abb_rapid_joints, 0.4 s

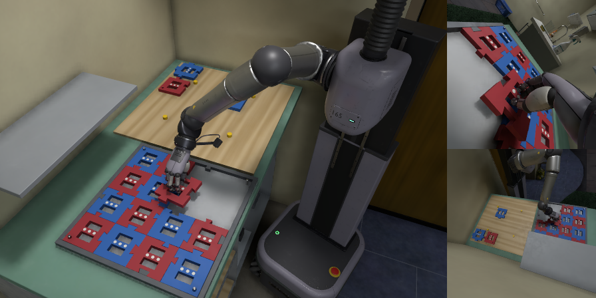R joints 117 -9 -40 108 -56 58 51, 500 -278 876, 10 0 -99, 96 25 10, 11, tips 13 32 105, 19 56 107, 3 56 107, -8 34 54. Torso joints 765. Base. Camera 926 250 1655, -55 -47 -69, -65 76 0
MoveAbsJ [116.8,-8.8,-40.1,108.5,-56.3,58.0,50.9], vmax, fine, tool0;
g_MoveTo 11.1;
Set_thumb [13.5,32.3,104.7];
Set_index [19.4,56.4,106.8];
Set_middle [2.8,55.5,106.5];
Set_ring [-8.5,34.1,54.0];
Set_torso [765.0];
Set_base [0.0,0.0,0.0];

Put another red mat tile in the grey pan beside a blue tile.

MoveAbsJ [117.1,-8.1,-36.3,107.8,-59.4,59.0,44.9], vmax, fine, tool0;
g_MoveTo 0.0;
Set_thumb [14.0,45.0,100.3];
Set_index [18.8,49.2,105.2];
Set_middle [3.1,49.2,104.4];
Set_ring [-8.5,34.1,53.4];
Set_base [0.2,0.0,0.0];
